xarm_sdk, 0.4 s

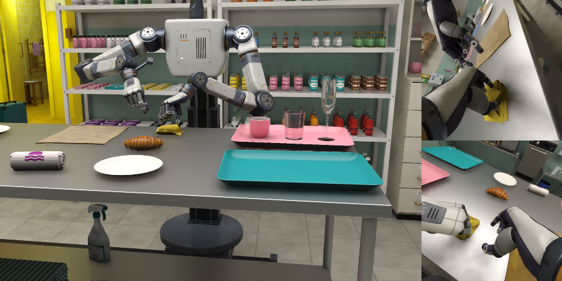R 470 -135 997, -7 37 -93, 99 17 0, 32, tips 15 14 124, 15 79 125, 6 43 75, -10 40 66, -22 39 60. L 457 -40 932, 34 0 -94, -37 92 -14, 20, tips 15 -22 124, 15 -72 125, 6 -44 75, -10 -40 67, -21 -39 59. Base. Camera 2134 417 1288, -96 -16 -24, -17 99 -1
right.set_servo_cartesian([470.4, -135.2, 997.1, -179.7, -22.0, 99.6])
right.set_gripper_position(281)
right.move_thumb(14.9, 14.4, 123.9)
right.move_index(15.0, 79.3, 125.2)
right.move_middle(6.5, 43.1, 74.6)
right.move_ring(-9.6, 40.3, 66.4)
right.move_little(-21.6, 38.6, 59.6)
left.set_servo_cartesian([456.7, -40.1, 931.8, -171.8, 18.2, -155.3])
left.set_gripper_position(181)
left.move_thumb(15.1, -22.2, 123.9)
left.move_index(15.5, -71.6, 125.0)
left.move_middle(6.3, -43.6, 74.6)
left.move_ring(-9.9, -40.4, 66.6)
left.move_little(-21.4, -39.2, 59.4)
base.move(0.0, 0.0, 0.0)

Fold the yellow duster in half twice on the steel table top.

right.set_servo_cartesian([470.7, -135.3, 996.9, -179.7, -22.0, 99.6])
right.set_gripper_position(282)
right.move_index(15.0, 79.7, 125.1)
right.move_middle(6.5, 43.1, 74.7)
right.move_ring(-9.7, 40.3, 66.8)
right.move_little(-21.4, 38.6, 59.5)
left.set_servo_cartesian([456.2, -38.2, 933.9, -171.7, 18.1, -155.2])
left.set_gripper_position(115)
left.move_thumb(15.2, -27.2, 123.9)
left.move_index(15.5, -67.2, 125.0)
left.move_middle(6.3, -43.7, 74.7)
left.move_ring(-9.9, -40.4, 66.7)
left.move_little(-21.2, -39.2, 59.2)
base.move(0.0, -0.2, 0.0)
